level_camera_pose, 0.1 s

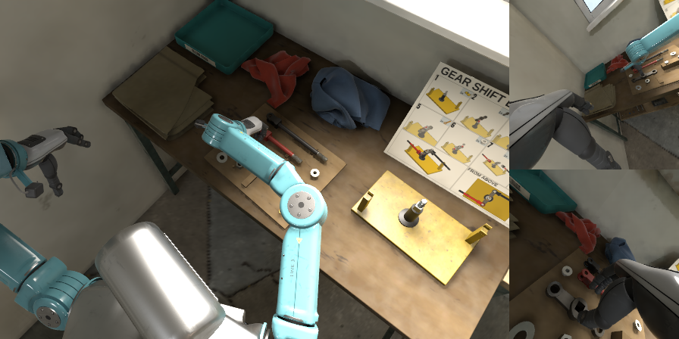R -64 946 570, 0 100 0, 70 0 72, 44, tips 15 17 125, 21 76 126, 4 77 125. L -422 669 357, 0 100 0, -25 0 -97, 96, tips 15 12 123, 21 -106 124, 4 -106 125. Base. Camera 1830, -5 89 45, 100 5 0
R484736393500600500570500572044t500500500i500500500m500500500 L395667339500600500475500403096t500500500i500500500m500500500 B500500500

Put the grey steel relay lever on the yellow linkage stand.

R484738392500600500570500572045
